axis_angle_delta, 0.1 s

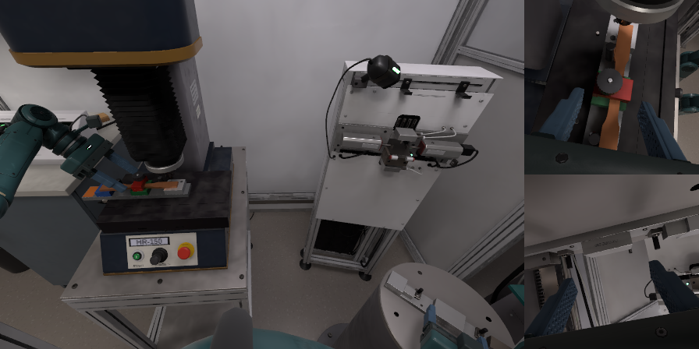R 225 -445 16, 60 -67 -43, 74 67 0, 82. L 587 301 202, -4 -63 -78, -100 6 1, 62. Base. Head -6 40. Camera 114 -9 584, 76 -8 -64, -10 -99 0

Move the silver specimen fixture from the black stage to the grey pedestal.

right position: -1.5 1.7 3.9; rotation: -0.79 -0.61 -0.04 0.2
left position: 0.1 1.7 3.6; rotation: 0.93 0.36 -0.05 0.1
base: 0.0 0.0 0.0
